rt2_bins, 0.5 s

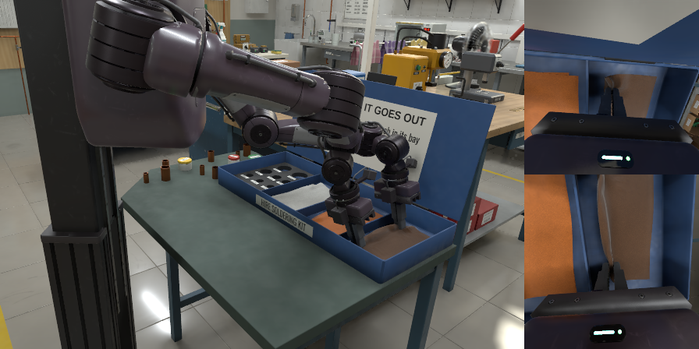R 499 106 27, 33 -1 -94, 57 -79 21, 8. L 635 204 25, 21 -10 -97, 58 -79 21, 2. Base. Camera 228 -789 562, 3 93 -37, 100 -2 3

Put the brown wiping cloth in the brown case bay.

0 128 128 130 128 128 128 202 128 127 131 128 128 126 221 128 128 128
